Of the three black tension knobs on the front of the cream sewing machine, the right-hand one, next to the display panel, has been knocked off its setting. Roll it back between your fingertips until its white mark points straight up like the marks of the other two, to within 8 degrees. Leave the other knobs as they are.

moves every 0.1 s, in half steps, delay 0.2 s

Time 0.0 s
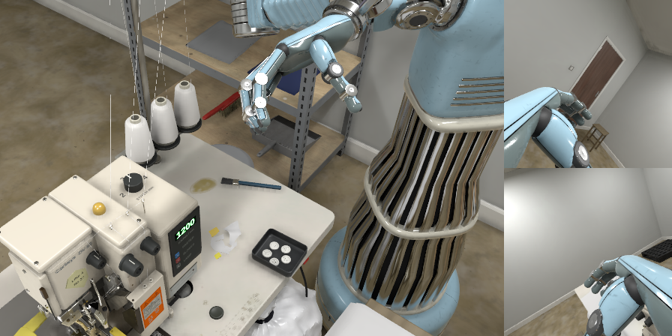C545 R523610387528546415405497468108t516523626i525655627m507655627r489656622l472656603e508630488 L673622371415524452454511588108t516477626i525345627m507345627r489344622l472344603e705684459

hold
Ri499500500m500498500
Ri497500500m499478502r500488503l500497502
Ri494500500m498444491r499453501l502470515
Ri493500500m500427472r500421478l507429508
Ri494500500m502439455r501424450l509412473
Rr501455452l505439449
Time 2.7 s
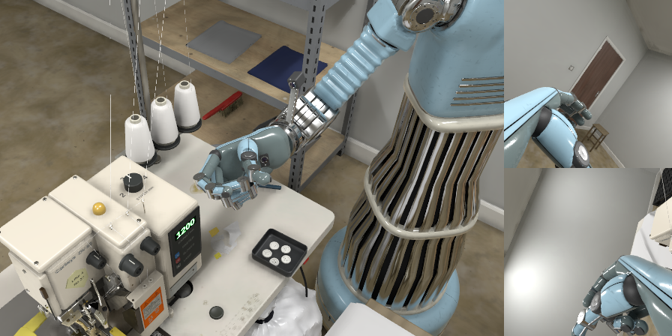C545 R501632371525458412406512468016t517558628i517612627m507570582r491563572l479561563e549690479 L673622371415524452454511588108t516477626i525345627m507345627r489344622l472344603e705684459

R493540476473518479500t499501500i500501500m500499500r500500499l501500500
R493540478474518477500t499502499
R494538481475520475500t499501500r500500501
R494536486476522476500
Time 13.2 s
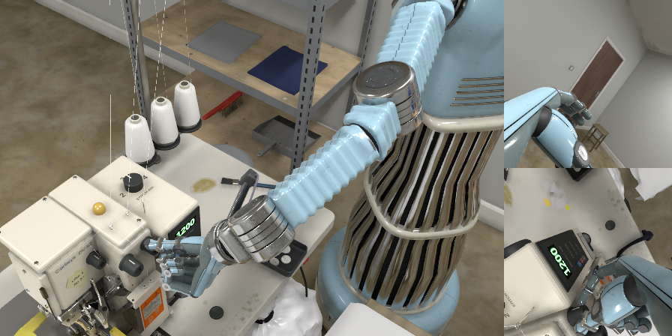C545 R468680381405502530504600506002t514570628i526608627m505569587r491563567l478562559e558624412 L673622371415524452454511588108t516477626i525345627m507345627r489344622l472344603e705684459

Rt505499500i494499500
Rt503504499i498494499
Rt500511498i501487498
Rt499514497i502484498
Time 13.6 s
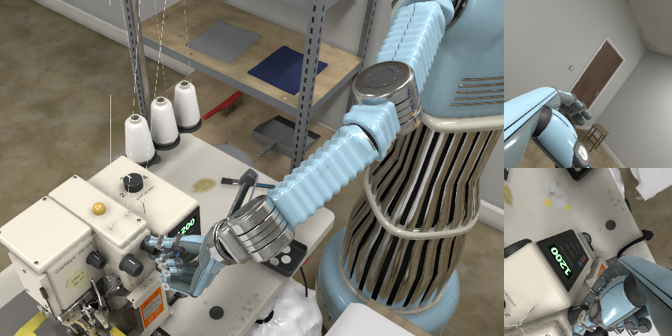C545 R468680381405502530504600506007t519567629i516610628m506570589r491563568l478562559e558624412 L673622371415524453454511588108t516477626i525345627m507345627r489344622l472344603e705684459

Rt496511498i502486498
hold
hold
Rt497507497i503487497
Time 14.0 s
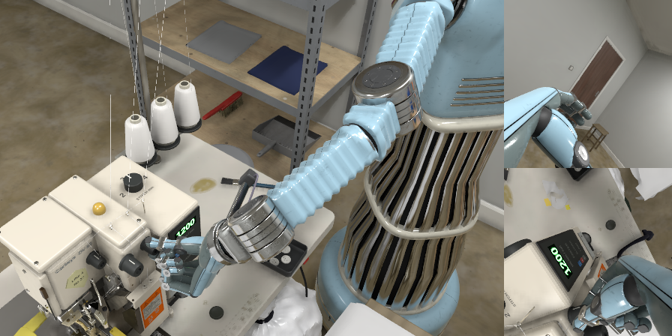C545 R468680381405502530504600506000t518574628i517605627m506570589r491563568l478562559e558624412 L673622371415524453454511588108t516477626i525345627m507345627r489344622l472344603e705684458

Rt496508497
Ri504487497
Rt496509497
Ri503486497
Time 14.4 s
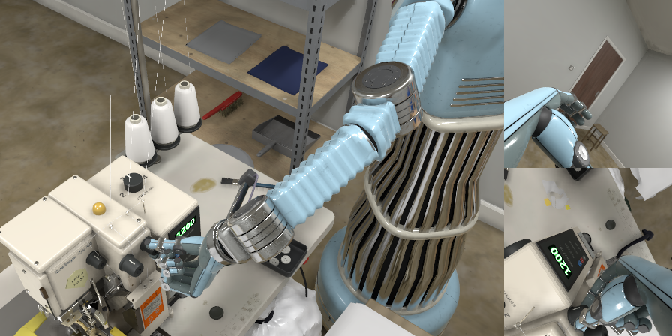C545 R468680381405502530504600506000t516574628i519605627m506569589r491563568l478562559e558624412 L673622371415524453454511588108t516477626i525345627m507345627r489344622l472344603e705684458

Rt496510497
Rt494498500i503500500
Rt493494500i503504500
Rt493494500
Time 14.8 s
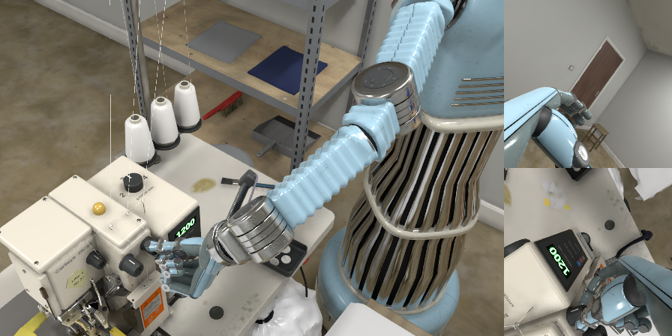C545 R468680381405503530504600506000t515574628i523604627m506570588r491563568l478562559e558624412 L673622371415524453454511588108t516477626i525345627m507345627r489344622l472344603e705684459

Rt496494501i499503500
Rt500494501i494502500
Rt504496500i490502500
Rt505497500
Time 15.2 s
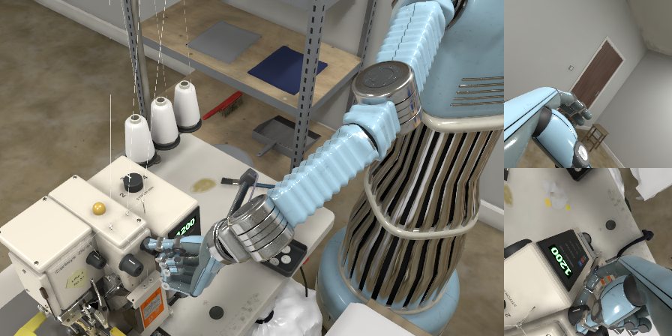C545 R468680381405502530504600506002t514570628i525608627m505569588r491563568l478562559e558624412 L673622371415524453454511588108t516477626i525345627m507345627r489344622l472344603e705684459

Rt503502500i496497500
Rt501508499i500490499
R500500500t500513498i502484498
Rt497512497i502485498m500501501
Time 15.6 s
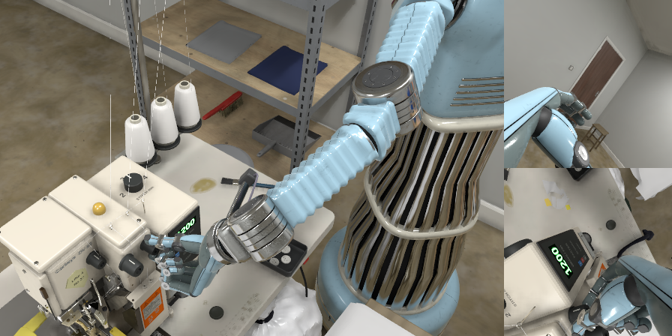C545 R468680381405502530504600506006t519568629i516609627m506570589r491563568l478562559e558624412 L673622371415524453454511588108t516477626i525345627m507345627r489344622l472344603e705684459

hold
Rt496509497
Ri503487497
Rt496509497i504486497
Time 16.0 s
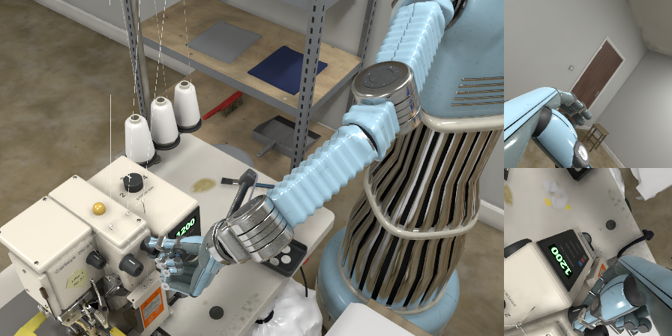C545 R468680381405502530504600506000t518572628i517606627m506570589r491563568l478562559e558624412 L673622371415524453454511588108t516477626i525345627m507345627r489344622l472344603e705684459

Rt496510497
Rt496510497i503486497
R502498501t496511496i503486497
hold
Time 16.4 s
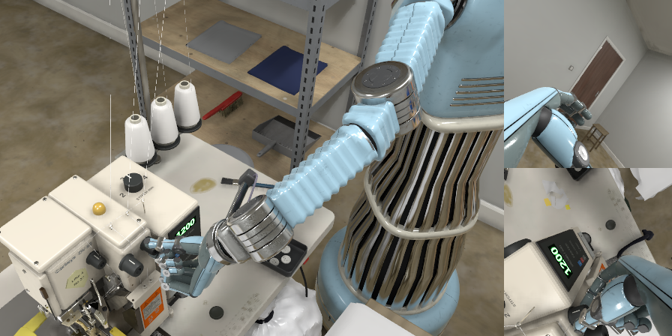C545 R468680381405502530504600506000t516572628i520605627m506570589r491563568l478562559e558624412 L673622371415524452454511588108t516477626i525345627m507345627r489344622l472344603e705684459

Rt494500499i502499500
Rt493498500i502502500
Rt493496500i502503500
Rt495496500i500503500
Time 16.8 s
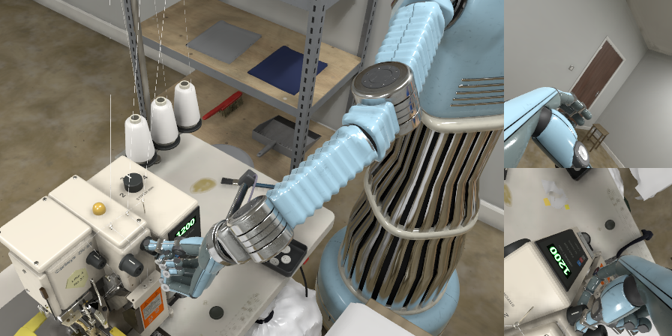C545 R468680381405503530504600506000t515572628i524605627m506570589r491563568l478562559e558624412 L673622371415524452454511588108t516477626i525345627m507345627r489344622l472344603e705684459

Rt499496500i496503500
Rt503496500i492502500
Rt505497500i491501500
Rt504500500i494499500
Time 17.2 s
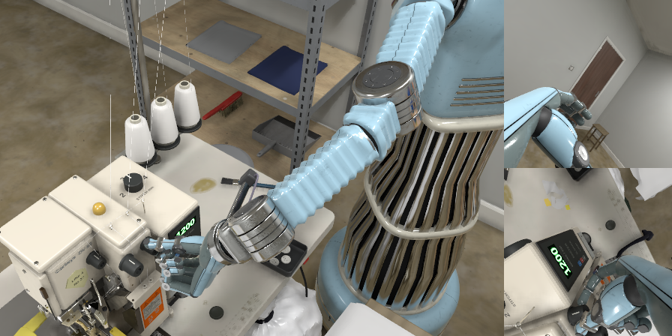C545 R468680381405502530504600506004t515569628i523609627m506570589r491563568l478562559e558624412 L673622371415524452454511588108t516477626i525345627m507345627r489344622l472344603e705684459

Rt502506499i499493499
Rt500512498i501486498
Rt499514498i502484498
Rt496510498
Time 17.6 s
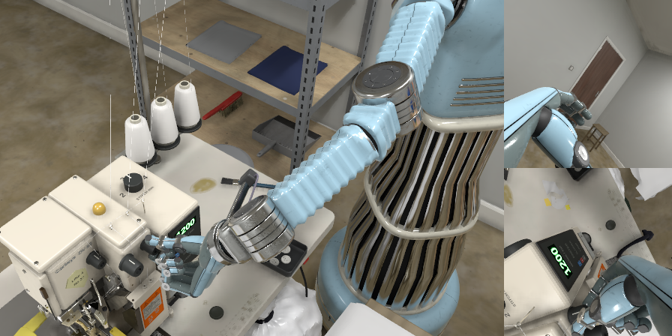C545 R468680381405502530504600506003t520569628i517607627m506570589r491563568l478562559e558624412 L673622371415524452454511588108t516477626i525345627m507345627r489344622l472344603e705684459

hold
Rt496509497i503487497
hold
Rt496510497i504487497
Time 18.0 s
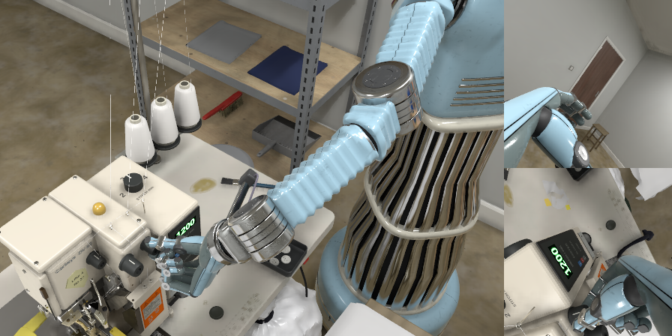C545 R468680381405502530504600506000t518572628i517605627m506570589r491563568l478562559e558624412 L673622371415524453454511588108t516477626i525345627m507345627r489344622l472344603e705684459

Rt496510497
Rt496511497i504487498
hold
Rt496511496
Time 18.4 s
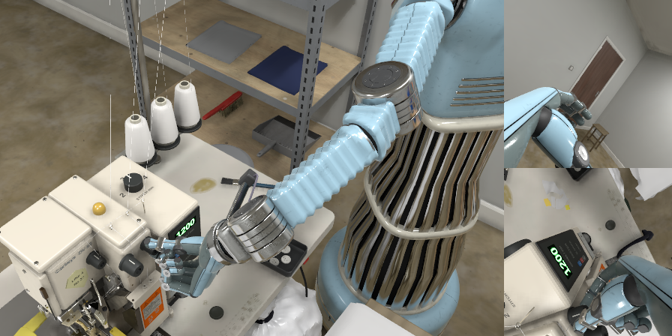C545 R468680381405502530504600506000t516572628i521604627m506571589r491563568l478562559e558624412 L673622371415524453454511588108t516477626i525345627m507345627r489344622l472344603e705684459

Rt494499500i502501501
Rt492496500i502504501
Rt493496500
R501498503t497495500i498503500
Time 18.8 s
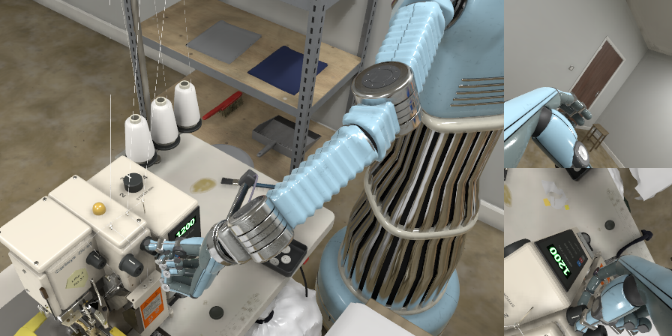C545 R468680381405503530504600506000t515572628i525605628m506570589r491563568l478562559e558624412 L673622371415524452454511588108t516477626i525345627m507345627r489344622l472344603e705684459

Rt501496500i493503500
Rt505496500i491502500
Rt505498500i493500500
R500500500t503503500i497495500
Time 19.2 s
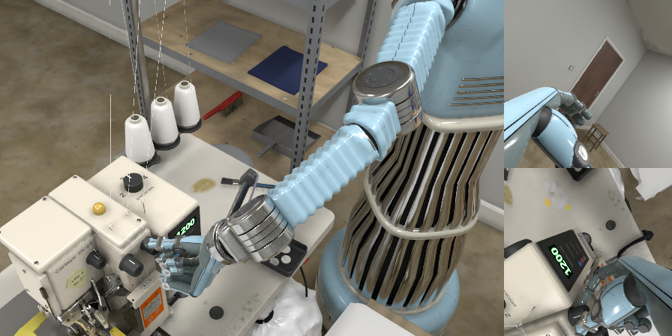C545 R468680381405502530504600506005t516569628i521609628m506570589r491563568l478562559e558624412 L673622371415524453454511588108t516477626i525345627m507345627r489344622l472344603e705684459

Rt500510498i500489498
Rt499514497i502484497
Rt496511497i502486497
hold
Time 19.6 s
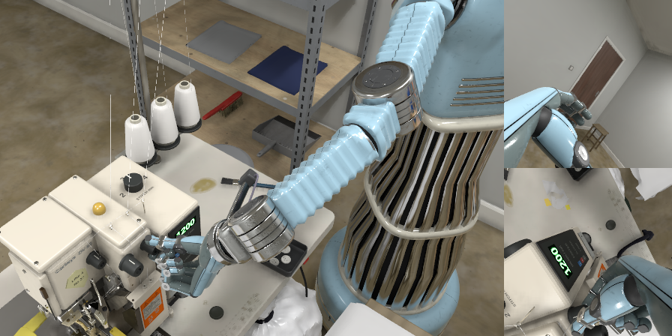C545 R468680381405502530504600506001t519571628i517606627m507570589r491563568l478562559e558624412 L673622371415524453454511588108t516477626i525345627m507345627r489344622l472344603e705684459

hold
hold
Rt497507498i503488497
Rt497508498
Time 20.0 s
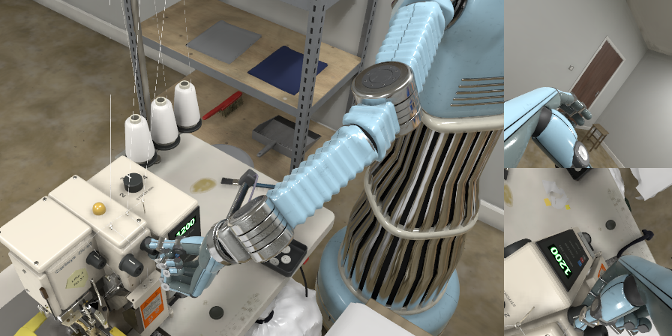C545 R468680381405502530504600506000t518574628i517605627m506569589r491563568l478562559e558624412 L673622371415524453454511588108t516477626i525345627m507345627r489344622l472344603e705684459

hold
Rt497509497i502488497
hold
Rt497498500i501501500
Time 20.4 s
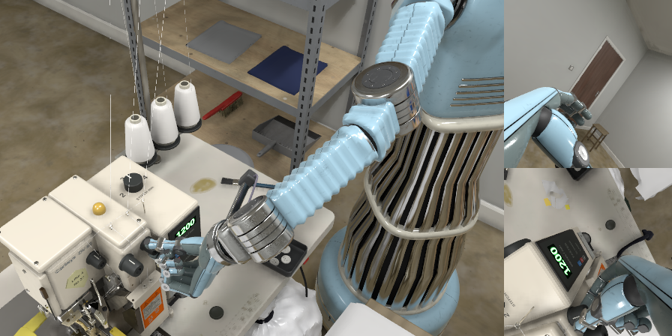C545 R468680381405502530504600506000t516572628i519605627m506570589r491563568l478562559e558624412 L673622371415524453454511588108t516477626i525345627m507345627r489344622l472344603e705684459

Rt497495500i501504500
Rt497494500i501504500
Rt499495500i500503500
Rt501496500i498502500
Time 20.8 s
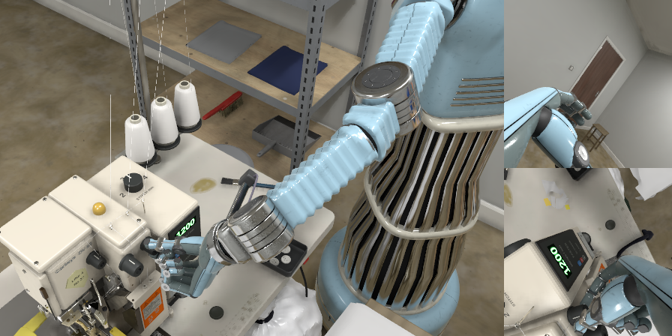C545 R468680381405502530504600506002t516571628i520608627m506570589r491563568l478562559e558624412 L673622371415524452454511588108t516477626i525345627m507345627r489344622l472344603e705684459

Rt503498500i495501500
Rt504499500
Rt503503500i498497500
Rt501510498i501491499
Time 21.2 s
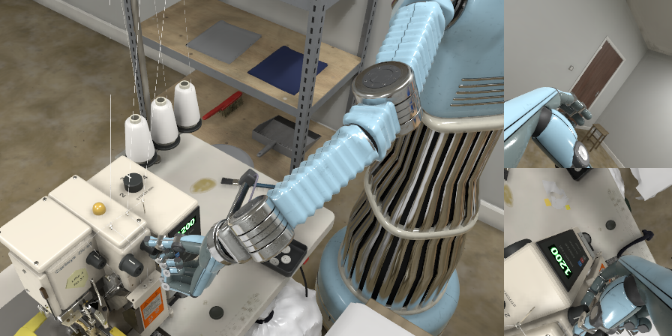C545 R468680381405502530504600506009t518565629i517610627m506571590r491563568l478562559e558624412 L673622371415524453454511588108t516477626i525345627m507345627r489344622l472344603e705684459

Rt499514498i502485498
Rt496513498i502485498
hold
hold
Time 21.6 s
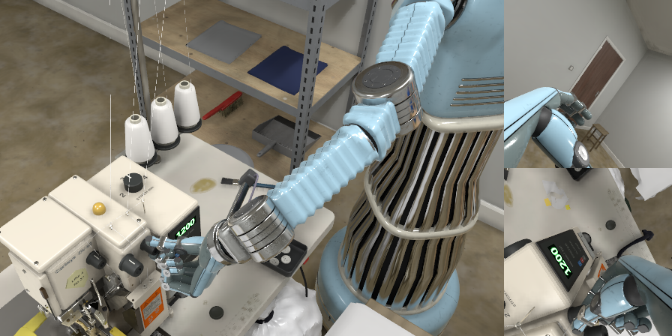C545 R468680381405502530504600506000t519572628i517605627m506570589r491563568l478562559e558624412 L673622371415524453454511588108t516477626i525345627m507345627r489344622l472344603e705684459

hold
hold
Rt497509498
hold
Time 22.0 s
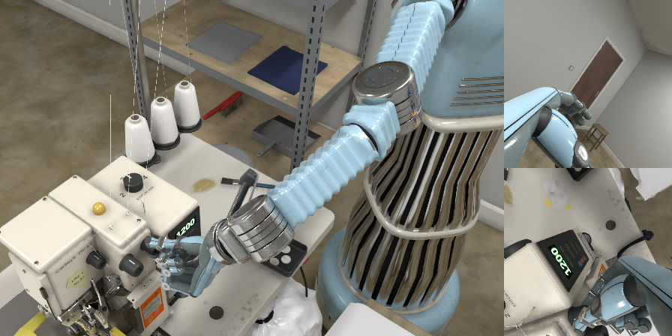C545 R468680381405502530504600506000t518572628i517605627m506570589r491563568l478562559e558624412 L673622371415524453454511588108t516477626i525345627m507345627r489344622l472344603e705684459

Ri502487497
hold
Rt499499500i501500500
Rt499497500i500503500
